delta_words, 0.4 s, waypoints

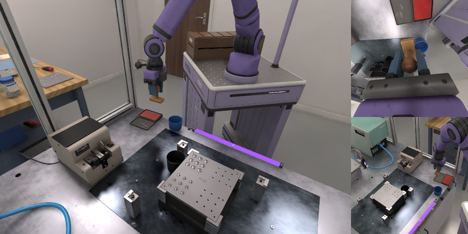R -80 376 762, 0 100 0, 46 0 89, 30. Camera 573, 1 56 83, 100 -1 0

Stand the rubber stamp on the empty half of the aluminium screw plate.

R right 68 up 29 near 140 tipaway 0 close 8
